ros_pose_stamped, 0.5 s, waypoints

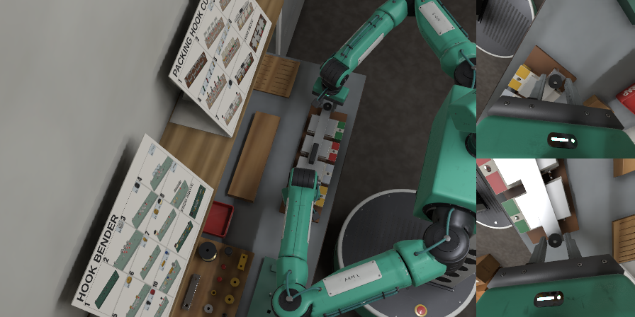R 466 -249 58, 0 0 -100, 99 -15 0, 38. L 460 131 58, 0 0 -100, 87 50 0, 39. Base. Camera 387 742 1755, 17 -38 -91, -95 -31 -4
right_pose: {position: {x: 0.4656, y: -0.2485, z: 0.0579}, orientation: {x: 0.759, y: 0.651, z: 0.001, w: 0.001}}
right_gripper: {position: 0.0376}
left_pose: {position: {x: 0.4601, y: 0.1313, z: 0.0579}, orientation: {x: 0.500, y: 0.866, z: -0.001, w: 0.000}}
left_gripper: {position: 0.0391}
base: {forward: 0.0000, left: 0.0000, turn_left: 0.000}

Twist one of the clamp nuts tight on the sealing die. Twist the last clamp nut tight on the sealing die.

right_pose: {position: {x: 0.4655, y: -0.2487, z: 0.0571}, orientation: {x: 0.624, y: 0.782, z: 0.001, w: 0.000}}
right_gripper: {position: 0.0378}
left_pose: {position: {x: 0.4602, y: 0.1316, z: 0.0574}, orientation: {x: 0.327, y: 0.945, z: -0.001, w: -0.001}}
left_gripper: {position: 0.0381}
base: {forward: 0.0000, left: -0.0001, turn_left: 0.000}
